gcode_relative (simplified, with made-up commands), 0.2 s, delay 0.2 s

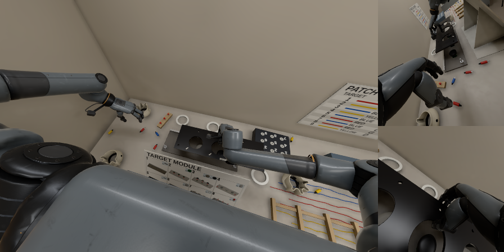R 483 -51 125, -1 2 -100, 100 2 -1, 48, tips 16 14 124, 26 78 125, 6 78 124, -14 43 56. L 410 433 192, 0 0 -100, -36 93 0, 70, tips 17 -4 124, 27 -90 125, 6 -90 125, -13 -40 66. Base. Head 17 57. Camera 117 21 754, 52 16 -84, 29 -96 0

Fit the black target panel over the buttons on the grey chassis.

T1 G91 G1 X0.6 Y27.0 Z-3.2 A0.0 B0.0 C0.0 S33.4
